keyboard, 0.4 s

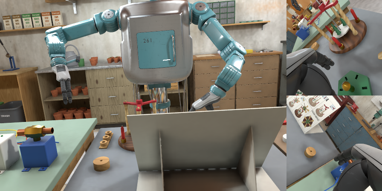R -333 227 961, 0 100 0, 32 0 -95, 96, tips 15 -12 123, 21 106 124, 4 106 125. L 210 372 915, -1 100 0, 100 1 5, 96, tips 15 12 123, 21 -106 124, 4 -107 126. Base. Camera 469, -2 25 97, 100 8 0

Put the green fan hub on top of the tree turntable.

L> f7
